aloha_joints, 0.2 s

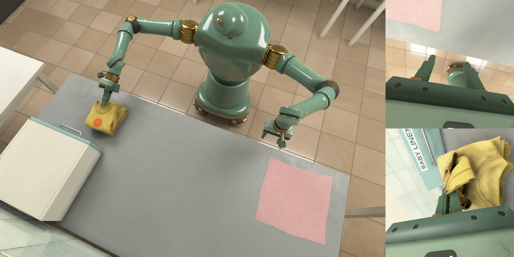R joints 130 80 -101 99 -125 38 -66, 717 -476 98, 90 3 -43, -43 2 -90, 4. L joints 138 57 -93 94 149 -130 85, 591 341 109, 6 0 -100, 0 -100 0, 60. Torso joints 79. Base. Camera 1045 160 1060, -35 -16 -92, -38 92 -2
[2.414, 1.001, -1.620, 1.634, 2.608, -2.273, 1.481, 0.55, 2.265, 1.403, -1.765, 1.725, -2.182, 0.668, -1.159, 0.04, 0.079, 0.000, 0.000, 0.000]

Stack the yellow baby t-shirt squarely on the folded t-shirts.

[2.415, 1.001, -1.620, 1.635, 2.607, -2.273, 1.481, 0.55, 2.240, 1.449, -1.763, 1.782, -2.246, 0.628, -1.089, 0.01, 0.079, 0.000, 0.000, 0.000]
